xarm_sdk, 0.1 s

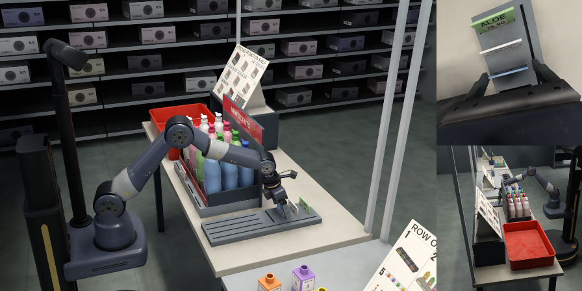R 693 -114 832, 34 1 -94, 1 -100 0, 96. Base. Camera 19 -1450 1799, 27 86 -43, 95 -30 -1
arm.set_servo_cartesian([693.4, -113.6, 832.1, -179.9, -20.1, 0.7])
arm.set_gripper_position(740)
base.move(0.0, 0.0, 0.0)

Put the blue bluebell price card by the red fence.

arm.set_servo_cartesian([695.3, -113.9, 826.3, -179.9, -20.2, 0.7])
base.move(0.0, -0.1, 0.0)
